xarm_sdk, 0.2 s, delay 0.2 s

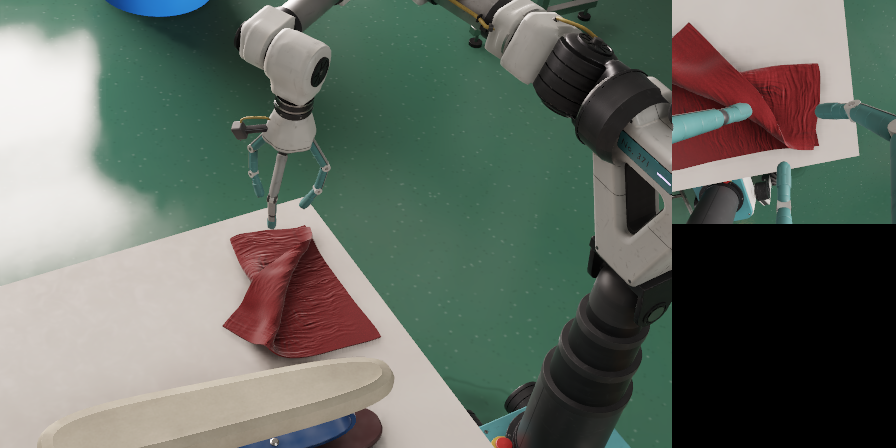R 454 -380 124, 2 -2 -100, -67 -74 0, 71, tips 0 -43 199, 36 21 199, -36 21 199. Base. Camera 1145 724 1336, -43 -58 -69, -86 49 12
arm.set_servo_cartesian([453.9, -380.2, 124.2, 180.0, -1.3, -42.3])
arm.set_gripper_position(347)
arm.move_thumb(0.0, -42.7, 199.5)
arm.move_index(36.2, 20.7, 199.2)
arm.move_middle(-36.4, 20.8, 199.5)
base.move(0.0, 0.0, 0.0)

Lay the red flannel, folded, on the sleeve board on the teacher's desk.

arm.set_servo_cartesian([456.3, -379.1, 126.6, 180.0, 0.1, -45.1])
arm.set_gripper_position(349)
arm.move_thumb(0.0, -43.2, 199.5)
arm.move_index(36.5, 20.9, 199.2)
arm.move_middle(-36.6, 20.9, 199.5)
base.move(0.0, 0.1, 0.0)
